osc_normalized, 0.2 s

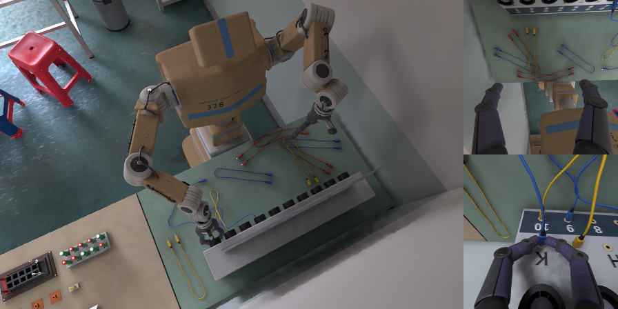R 577 -305 924, 47 1 -88, -1 100 0, 6, tips 0 -9 145, 0 14 144. L 394 193 1197, 0 0 -100, 0 -100 0, 126, tips 0 75 146, 0 -74 147. Base. Camera 663 -278 2144, -31 16 -94, 45 89 1

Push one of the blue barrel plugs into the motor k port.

[0.047, 0.001, -0.005, 0.000, 0.000, 0.000, 1.00, 0.000, 0.000, 0.000, 0.000, 0.000, 0.000, -0.009, -0.001, 0.003, 0.000, 0.000, 0.000, -1.00, 0.000, 0.000, 0.000, 0.000, 0.000, 0.000, 0.000, 0.000, 0.000]
